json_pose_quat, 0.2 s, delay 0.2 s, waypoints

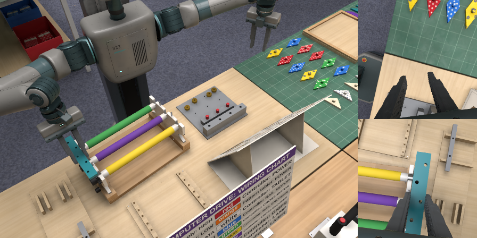R 549 -368 1068, 25 3 -97, 15 -99 1, 29. L 397 498 1060, 0 0 -100, 87 50 0, 45. Base. Camera 1224 -318 1902, -58 28 -76, 49 87 -6
{"right": {"position": [0.549, -0.368, 1.068], "rotation": [0.004, -0.989, -0.077, -0.126], "gripper": 0.029}, "left": {"position": [0.397, 0.498, 1.060], "rotation": [0.001, -0.501, -0.865, 0.001], "gripper": 0.045}, "base": [0.000, 0.000, 0.000]}

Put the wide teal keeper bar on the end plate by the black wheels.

{"right": {"position": [0.528, -0.355, 1.056], "rotation": [0.008, -0.990, -0.077, -0.122], "gripper": 0.019}, "left": {"rotation": [-0.004, -0.504, -0.864, 0.004]}}
